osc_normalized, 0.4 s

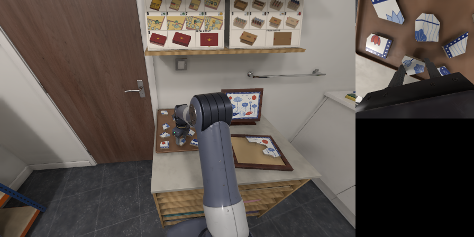R 573 71 867, 0 0 -100, 69 -72 0, 54. Base. Camera 27 146 1492, 77 -7 -63, -10 -100 0

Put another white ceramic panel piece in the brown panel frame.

[-0.014, -0.076, 0.065, 0.001, 0.001, -0.174, 0.21, 0.000, 0.000, 0.000]
